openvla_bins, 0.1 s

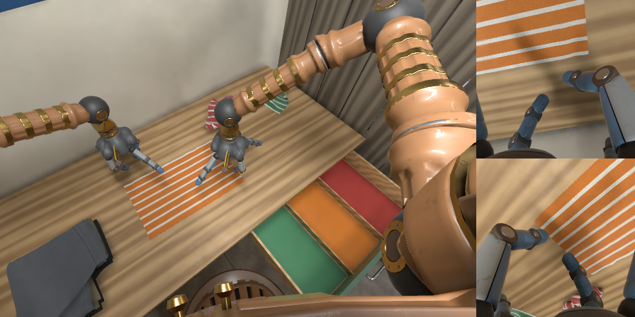R -28 21 908, 0 54 84, -61 -66 43, 38, tips 0 -29 179, 146 0 157, 0 29 178, -144 0 159. L -428 9 929, 0 54 84, -37 78 -51, 37, tips 0 28 179, 146 0 158, 0 -29 179, -146 0 157. Base. Head -15 57. Camera 1735, 0 -54 -84

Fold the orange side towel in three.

120 134 126 128 120 117 50 128 128 128 128 128 128 128 128 128 128 128 128 131 128 130 128 135 139 49 128 128 128 128 128 128 128 128 128 128 128 128 128 128 128 128 128
